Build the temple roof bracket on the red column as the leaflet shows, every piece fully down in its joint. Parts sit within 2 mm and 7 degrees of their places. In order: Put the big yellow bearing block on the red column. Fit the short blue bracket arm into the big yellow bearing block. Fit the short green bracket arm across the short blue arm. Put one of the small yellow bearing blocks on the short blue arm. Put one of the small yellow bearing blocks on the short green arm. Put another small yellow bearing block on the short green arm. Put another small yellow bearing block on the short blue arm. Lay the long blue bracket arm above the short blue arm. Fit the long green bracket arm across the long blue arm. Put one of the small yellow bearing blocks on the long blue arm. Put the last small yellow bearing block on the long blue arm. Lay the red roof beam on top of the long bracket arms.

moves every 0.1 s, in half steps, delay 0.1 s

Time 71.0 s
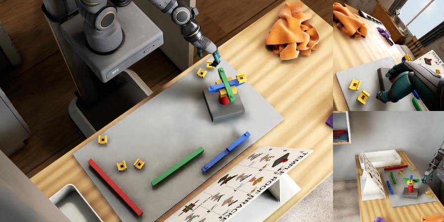C563 R525831468500600499586500449042t513512605i518567606m503567605e444735499

R490568501
R494546499
R496528499502498500500
R498512498
hold
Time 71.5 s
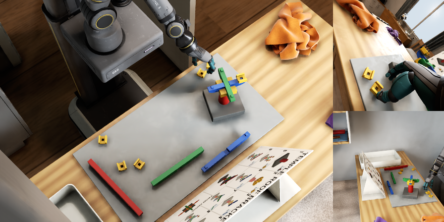C563 R523843469500600500589500455042t513512605i518567606m503567605e453737502

R500502500
hold
hold
R500508498
R500520498
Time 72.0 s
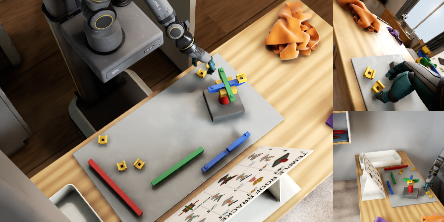C563 R523844469500600500589500455042t513512605i518567606m503567605e454737502

R500534498e533514508
R500538498e539516509
R500534496e535516508
R500524498e527512509
R500514498e517508504
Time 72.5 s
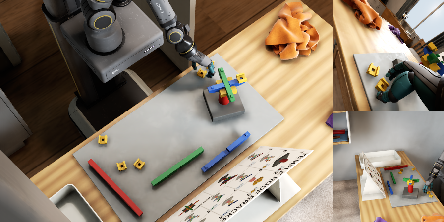C563 R523850469500600500589500455042t513512605i518567606m503567605e461740504

Re506504501
hold
R498500498
hold
Rt501508500i500494500m500494500
Rt502515500i501490501m500490501
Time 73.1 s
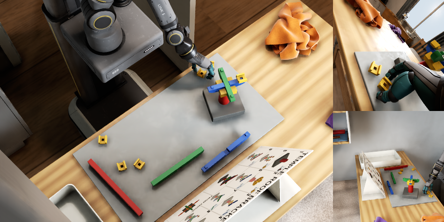C563 R523852469500600500589500455042t513512605i518566606m503567605e462741504

Ri500490501m500490501
Ri500489500m500491500
Rt500509499i499486498m500491499
Rt501514497i499486496m500489497
Rt501518496
